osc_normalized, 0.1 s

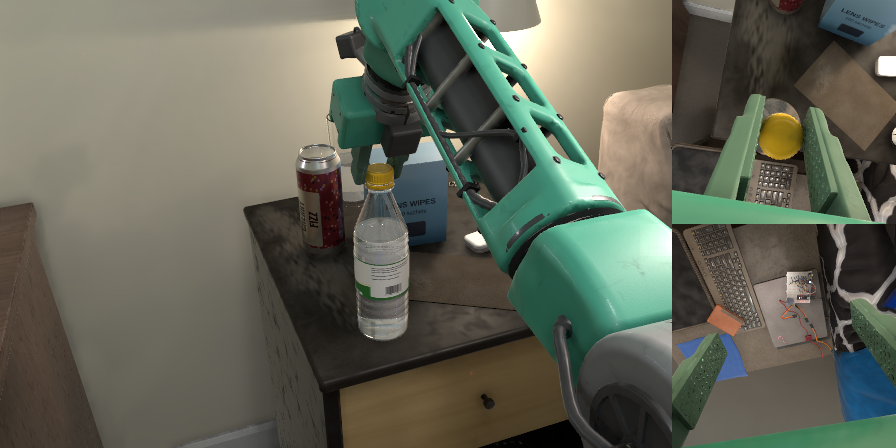R 399 -60 945, 0 0 -100, 0 -100 0, 104. L 691 204 884, 52 -2 -86, -5 -100 0, 30. Camera 75 431 1188, 84 -24 -49, -31 -95 -6

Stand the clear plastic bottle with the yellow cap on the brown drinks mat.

[0.000, 0.000, 0.000, 0.000, 0.000, 0.000, -1.00, 0.051, -0.117, -0.003, -0.012, -0.005, -0.042, 0.60]
